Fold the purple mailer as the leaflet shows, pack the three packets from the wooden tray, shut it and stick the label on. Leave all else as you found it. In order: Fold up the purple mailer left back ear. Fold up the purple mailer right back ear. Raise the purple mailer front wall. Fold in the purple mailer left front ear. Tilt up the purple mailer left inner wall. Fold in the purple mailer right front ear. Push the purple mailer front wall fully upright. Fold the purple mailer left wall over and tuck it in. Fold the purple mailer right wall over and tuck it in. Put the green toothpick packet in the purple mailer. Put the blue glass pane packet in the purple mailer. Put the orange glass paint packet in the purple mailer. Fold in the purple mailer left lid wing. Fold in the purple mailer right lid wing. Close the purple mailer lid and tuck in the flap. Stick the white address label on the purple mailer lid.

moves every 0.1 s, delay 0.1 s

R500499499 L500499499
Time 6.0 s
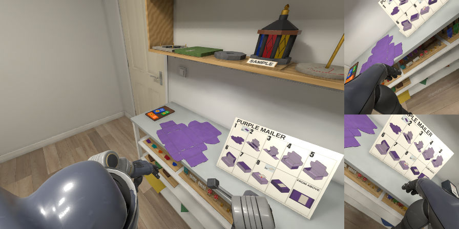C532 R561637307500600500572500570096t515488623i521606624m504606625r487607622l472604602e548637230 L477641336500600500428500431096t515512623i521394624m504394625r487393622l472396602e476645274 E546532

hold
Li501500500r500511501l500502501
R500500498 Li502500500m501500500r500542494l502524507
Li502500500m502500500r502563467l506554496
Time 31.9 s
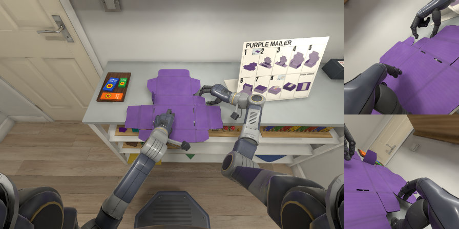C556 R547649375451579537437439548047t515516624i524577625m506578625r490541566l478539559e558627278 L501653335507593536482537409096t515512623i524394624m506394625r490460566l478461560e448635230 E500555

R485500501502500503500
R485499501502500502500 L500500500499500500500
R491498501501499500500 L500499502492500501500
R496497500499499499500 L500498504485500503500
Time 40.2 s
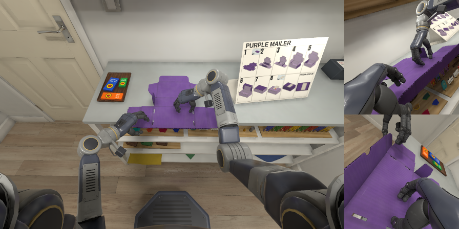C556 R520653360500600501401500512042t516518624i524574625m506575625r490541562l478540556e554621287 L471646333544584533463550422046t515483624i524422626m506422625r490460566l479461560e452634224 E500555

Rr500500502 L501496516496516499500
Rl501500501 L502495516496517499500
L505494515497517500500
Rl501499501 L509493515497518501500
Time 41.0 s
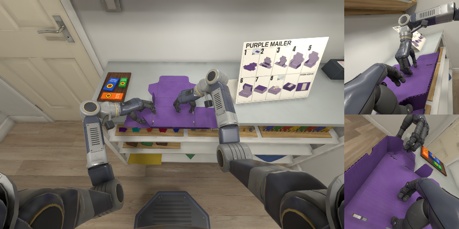C556 R520653359500600501401500512042t516517624i524574625m506575625r490541565l479539559e554621287 L477642343552585501429544445049t515486624i524422626m506422625r490460566l479461560e452634262 E500555

Rt499502500 L533501499494513498500t500496500
Rr500500499 L532505493492510496500
Rl500501499 L525509488491507494500t501496500
Rt499503500 L516510486491505494500t501497500
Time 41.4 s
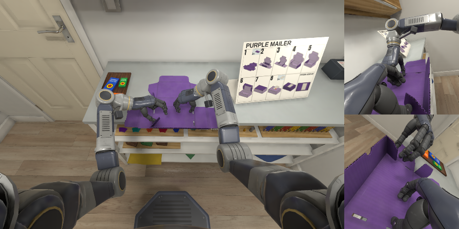C556 R520653359500600501401500512042t516517624i524574625m506575625r490541565l479539559e554621287 L491642342553583484420542456047t514485624i524422626m506422625r490460566l479461560e453631270 E500555

Rr500500499 L502503497498500499500
Rr500500499l500500499 L489493511507496504500t501499500
L476490516511492506500t501500500
L468493515511489506500t501501500
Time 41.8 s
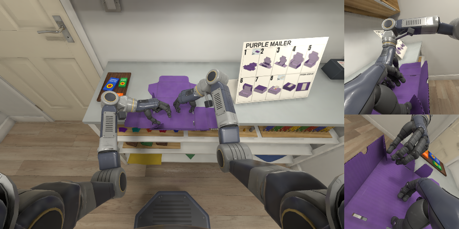C556 R520653359500600501401500512042t516518624i524575625m506575625r490541564l479540558e554622287 L492642341554582481421542456044t514482624i524422626m506422625r490460566l479461560e453631269 E500555

L465501511511487503500t501502500
L466508507511486500500t500502500
L471509499510486499500
L478507491510486500500
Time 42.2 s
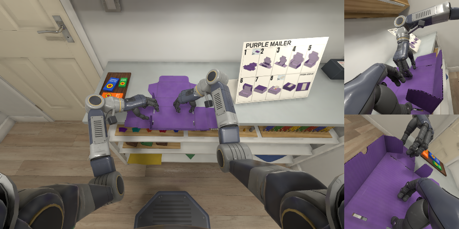C556 R520653359500600501401500512042t516518624i524575625m506575625r490541563l479540557e554622287 L478642347551586505428547449045t515483624i524422626m506422625r490460566l479461560e451633264 E500555

L481505486510485500500t500501500
L481505485509485499500
L481505485509485499500
L482505485509485499500
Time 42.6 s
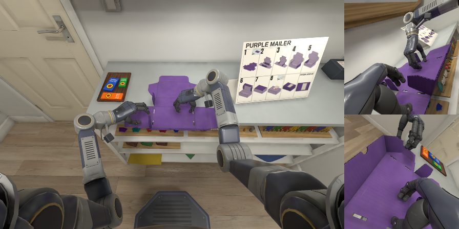C556 R520653359500600501401500512042t516518624i524575625m506575625r490541563l479540557e554622287 L468645343548583529440555442046t515484624i524422626m506422625r490460566l479461560e452636247 E500555

L482506485509485499500
L483507485509485499500
L485514490510486498500
L488523496510487497500
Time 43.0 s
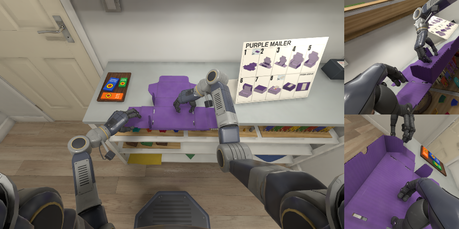C556 R520653359500600501401500512042t516518624i524575625m506575625r490541563l479540557e554621287 L460647337540576551455565438046t515484624i524422626m506422625r490460566l479461560e454635227 E500555

L492521510506491497500
L496512523502496499500
L500504521
L501501509500500500500
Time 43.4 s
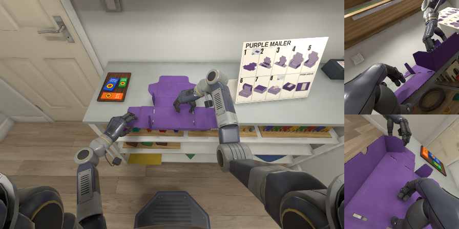C556 R520653360500600501401500512042t516518624i524575625m506575625r490541563l479540557e554621287 L455654341535569563466572440046t515484624i524422626m506422625r490460566l479461560e454634225 E500555

hold
hold
hold
hold
